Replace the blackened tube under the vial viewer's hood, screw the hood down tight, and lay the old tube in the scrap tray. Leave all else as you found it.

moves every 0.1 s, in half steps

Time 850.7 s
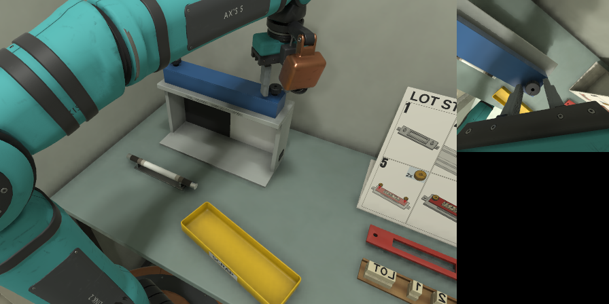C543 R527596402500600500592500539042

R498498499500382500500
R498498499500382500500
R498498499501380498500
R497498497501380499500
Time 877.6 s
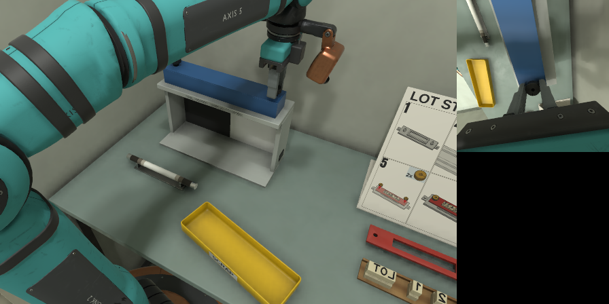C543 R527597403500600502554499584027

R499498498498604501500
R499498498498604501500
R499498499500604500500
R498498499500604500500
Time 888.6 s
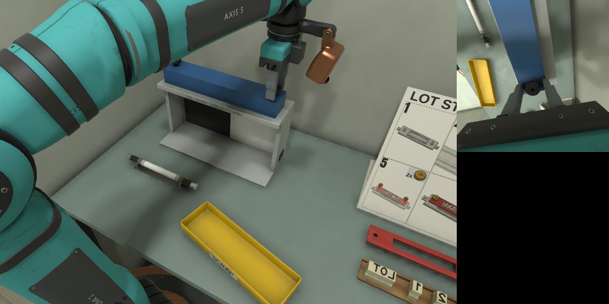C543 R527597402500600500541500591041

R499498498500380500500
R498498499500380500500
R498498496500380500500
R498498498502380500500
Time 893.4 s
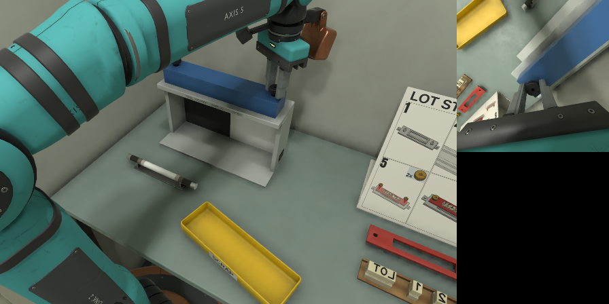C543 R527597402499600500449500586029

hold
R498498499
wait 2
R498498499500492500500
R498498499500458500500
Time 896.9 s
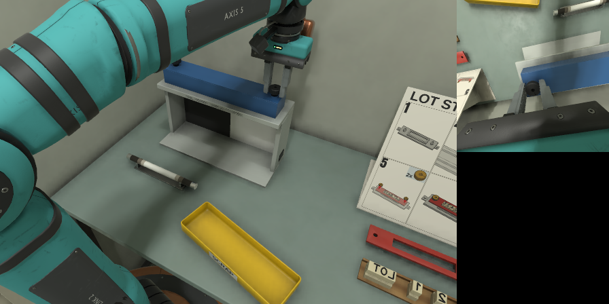C543 R527597402499600500412500547026

R499498498500516500500
R499498498500514500500
R499498498500498500500
hold
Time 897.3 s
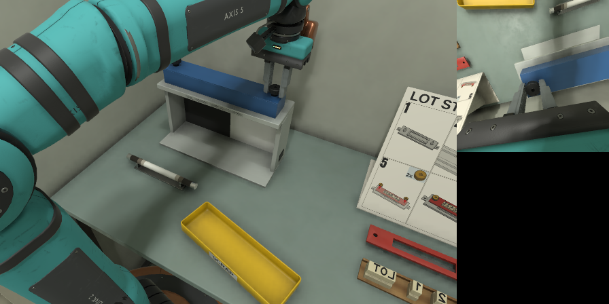C543 R527597402499600500415500552026

hold
hold
hold
R499498498500496500515
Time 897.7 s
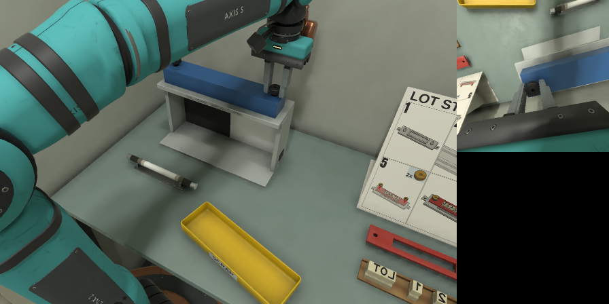C543 R527597402499600499414500551026

hold
hold
hold
hold
hold
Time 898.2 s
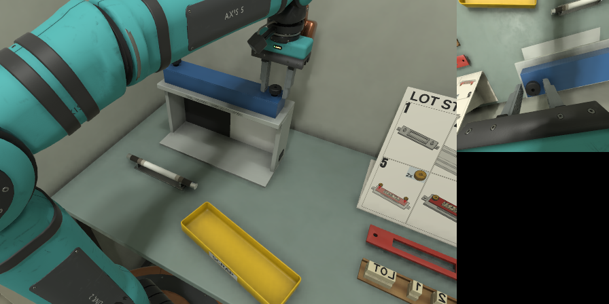C543 R527597402499600499413500550041

R499490498
R497478499
R497464499
R496454498
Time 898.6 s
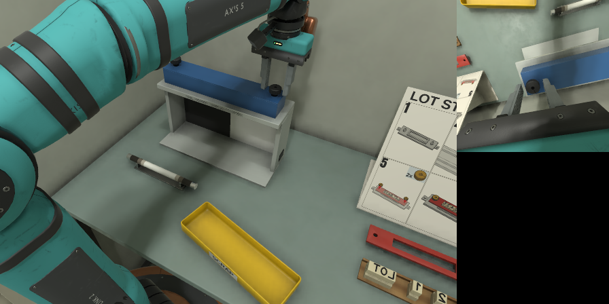C543 R527594402499600499413500550041

R494446497
R487444494500496500500
R467458487500484500500
R447476479500470500500
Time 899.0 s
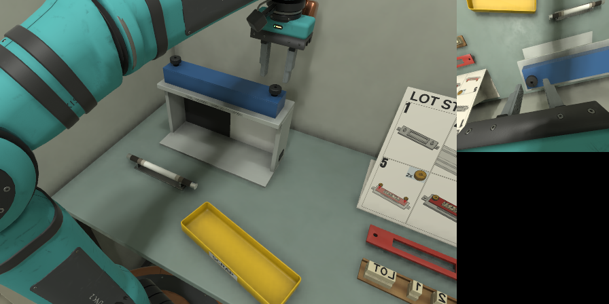C543 R525586402499600499412500548041

R431494473500460500500
R424502472500458500500
R422506471500458500500
R421508472500456500500
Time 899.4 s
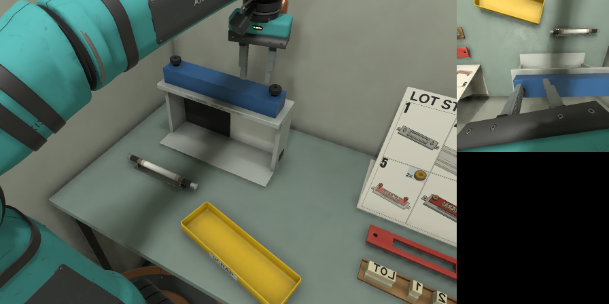C543 R514586398500600499403500526041

R422508471501456502500
R421506471500456502500
R422506472500458502500
R422508471500458500500
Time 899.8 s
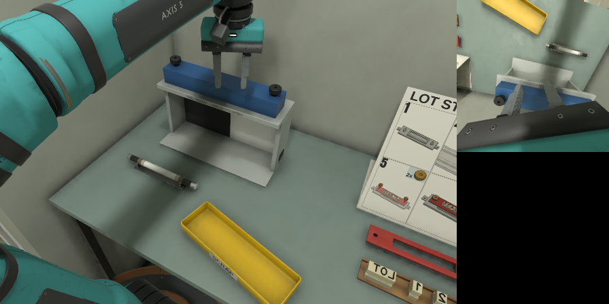C543 R501587393500600499400500501041

R422508473502458500500
R421508472502456502500
R423506471500456502500
R424508472500456502500
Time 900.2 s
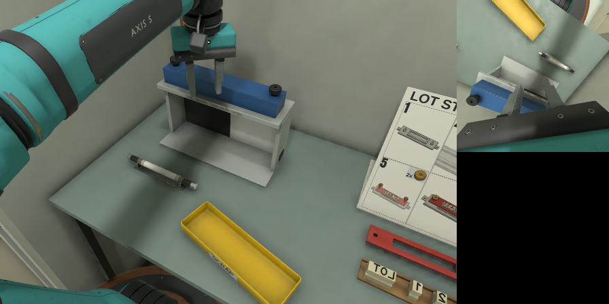C543 R488589389500600499403500476041

R426512475500458500500
R427522479500458500500
R433542489499458502500
R442564502501460503500
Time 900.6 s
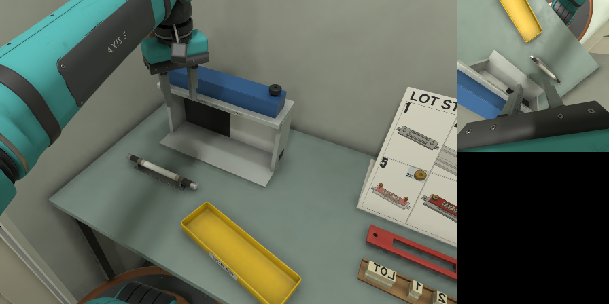C543 R476592385501600499412500453041

R449582511501460503500
R450590516502460501500
R450594516500460500500
R451596517500462500500
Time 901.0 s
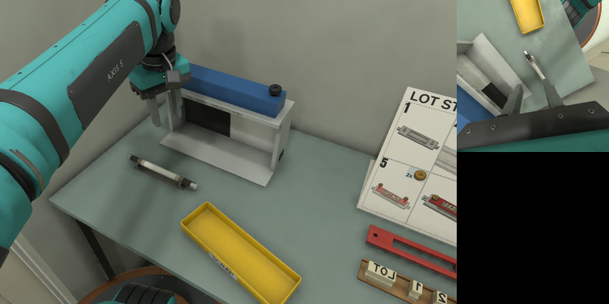C543 R467607388501600499425500434041

R450596517500462503500
R452596517500462503500
R460598515501466501500
R472600513501472502500
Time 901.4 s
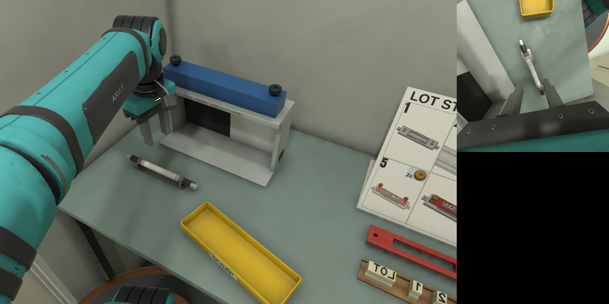C543 R460623391501600499441499419041

R483596507501480502500
R491588504501486502500
R496574500500490500500
R499562498
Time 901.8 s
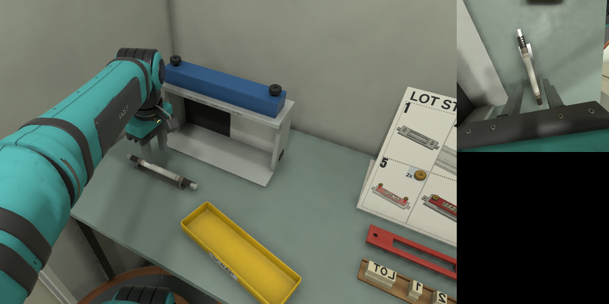C543 R457638392500600499449499414041

R500546500500496500500
R500534500
R500520500
R499510498
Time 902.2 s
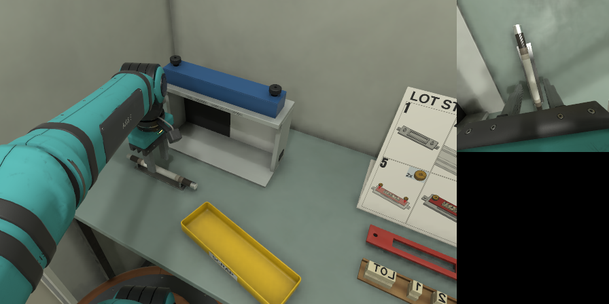C543 R458645392500600499451499413041

hold
hold
hold
R500502500500498500497
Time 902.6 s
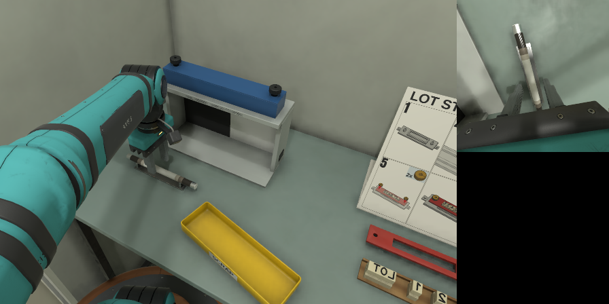C543 R457646392500600499451499413041

R500504500
R500510500
R500514500503500501500
R500518500
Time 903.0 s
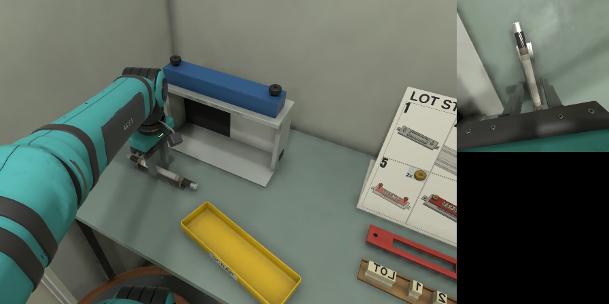C543 R458648392500600499452500413038

R500522500503498501496
R500522500
R500520500
R500514500
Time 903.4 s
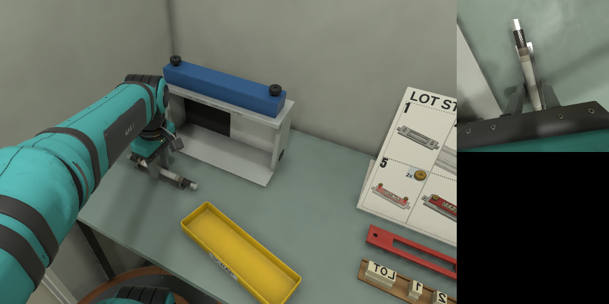C543 R458651392500600500452500412034

R500510500
hold
hold
hold
hold
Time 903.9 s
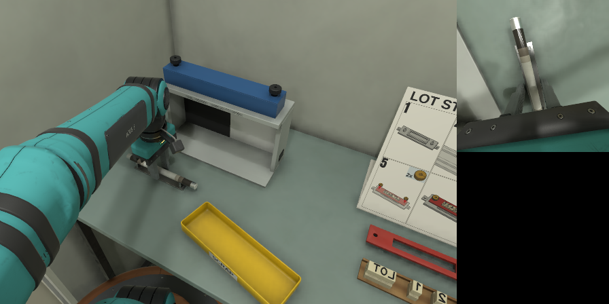C543 R458652392500600500452500412034

R499498498500500500494
hold
R500498500500500500494
hold
